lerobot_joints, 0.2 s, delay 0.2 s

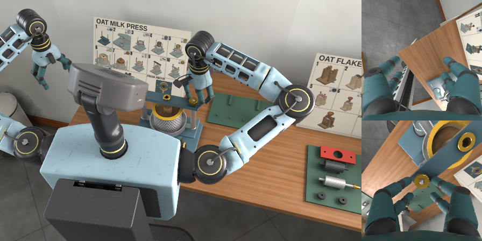R joints 113 55 -90 120 -68 99 -153, 378 -177 247, -2 0 -100, 76 65 -1, 37, tips 19 -27 131, 19 26 131, -19 26 131, -19 -26 131. L joints 110 73 -85 111 -75 111 3, 402 329 270, 0 0 -100, 79 -61 0, 84, tips 18 50 131, 19 -50 131, -19 -50 131, -19 50 131. Torso joints 691. Base. Camera -347 -228 1083, 59 9 -80, 13 -99 -2
{"right_j1.pos": 113.1, "right_j2.pos": 54.5, "right_j3.pos": -90.4, "right_j4.pos": 119.9, "right_j5.pos": -68.2, "right_j6.pos": 99.2, "right_j7.pos": -153.4, "right_grip.pos": 33, "right_thumb_x.pos": 18.8, "right_thumb_y.pos": -26.6, "right_thumb_z.pos": 130.7, "right_index_x.pos": 18.6, "right_index_y.pos": 26.4, "right_index_z.pos": 130.9, "right_middle_x.pos": -18.6, "right_middle_y.pos": 25.7, "right_middle_z.pos": 131.1, "right_ring_x.pos": -18.6, "right_ring_y.pos": -25.8, "right_ring_z.pos": 130.9, "left_j1.pos": 110.3, "left_j2.pos": 73.5, "left_j3.pos": -84.9, "left_j4.pos": 111.1, "left_j5.pos": -75.1, "left_j6.pos": 110.7, "left_j7.pos": 2.7, "left_grip.pos": 75, "left_thumb_x.pos": 18.2, "left_thumb_y.pos": 49.7, "left_thumb_z.pos": 131.2, "left_index_x.pos": 18.6, "left_index_y.pos": -50.0, "left_index_z.pos": 131.1, "left_middle_x.pos": -18.6, "left_middle_y.pos": -49.7, "left_middle_z.pos": 131.5, "left_ring_x.pos": -18.6, "left_ring_y.pos": 49.7, "left_ring_z.pos": 131.4, "t1.pos": 690.7, "forward.pos": 0.0, "left.pos": 0.0, "turn_left.pos": 0.0}

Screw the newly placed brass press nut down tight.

{"right_j1.pos": 112.7, "right_j2.pos": 54.2, "right_j3.pos": -90.0, "right_j4.pos": 119.6, "right_j5.pos": -68.4, "right_j6.pos": 99.4, "right_j7.pos": -158.3, "right_grip.pos": 33, "right_thumb_x.pos": 18.8, "right_thumb_y.pos": -26.4, "right_thumb_z.pos": 130.6, "right_index_x.pos": 18.6, "right_index_y.pos": 26.1, "right_index_z.pos": 130.9, "right_middle_x.pos": -18.6, "right_middle_y.pos": 26.0, "right_middle_z.pos": 131.2, "right_ring_x.pos": -18.6, "right_ring_y.pos": -25.5, "right_ring_z.pos": 131.0, "left_j1.pos": 110.3, "left_j2.pos": 73.5, "left_j3.pos": -84.9, "left_j4.pos": 111.1, "left_j5.pos": -75.1, "left_j6.pos": 110.7, "left_j7.pos": 2.7, "left_grip.pos": 75, "left_thumb_x.pos": 18.2, "left_thumb_y.pos": 49.8, "left_thumb_z.pos": 131.2, "left_index_x.pos": 18.6, "left_index_y.pos": -50.3, "left_index_z.pos": 131.6, "left_middle_x.pos": -18.6, "left_middle_y.pos": -50.0, "left_middle_z.pos": 131.4, "left_ring_x.pos": -18.6, "left_ring_y.pos": 50.0, "left_ring_z.pos": 131.3, "t1.pos": 690.6, "forward.pos": 0.0, "left.pos": 0.1, "turn_left.pos": 0.0}
